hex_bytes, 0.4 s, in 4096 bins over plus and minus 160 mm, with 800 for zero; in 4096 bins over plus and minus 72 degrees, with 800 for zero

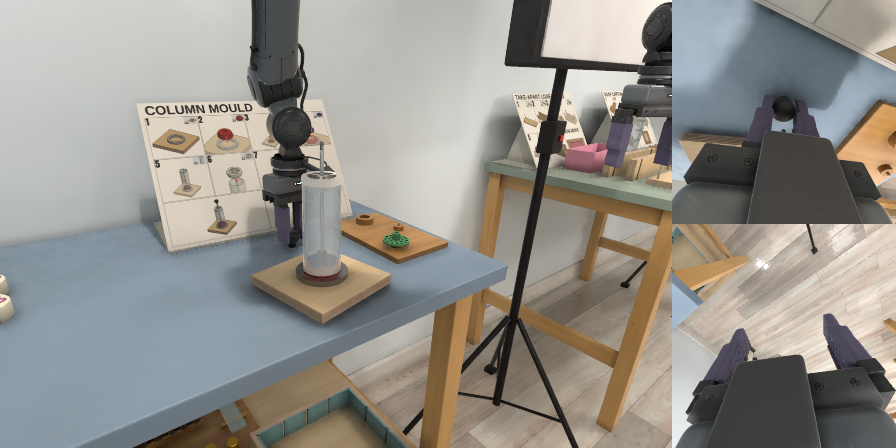R 537 131 694, 0 100 0, 98 0 19, 94. L -84 293 724, 0 100 0, 74 0 68, 28. Base. Camera 320, 0 35 94, 100 -1 0

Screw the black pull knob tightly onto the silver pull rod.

80080080080080080000073C79E53180180380ED2F800800800
